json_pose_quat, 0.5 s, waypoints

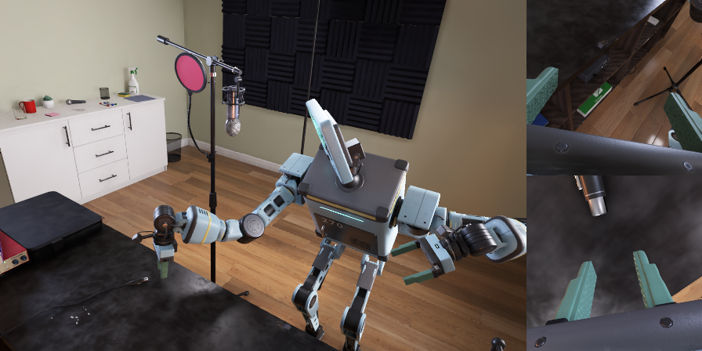R 674 -449 29, 8 -5 -100, -50 -86 0, 40. L 426 266 238, 43 -75 -50, -86 -50 1, 110. Camera 1320 334 855, -78 -47 -41, -54 84 6
{"right": {"position": [0.674, -0.449, 0.029], "rotation": [0.012, 0.964, -0.260, 0.045], "gripper": 0.040}, "left": {"position": [0.426, 0.266, 0.238], "rotation": [0.251, 0.752, -0.430, 0.432], "gripper": 0.110}}

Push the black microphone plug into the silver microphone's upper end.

{"right": {"position": [0.674, -0.449, 0.031], "rotation": [0.001, 0.966, -0.260, 0.010]}, "left": {"position": [0.426, 0.265, 0.238]}}
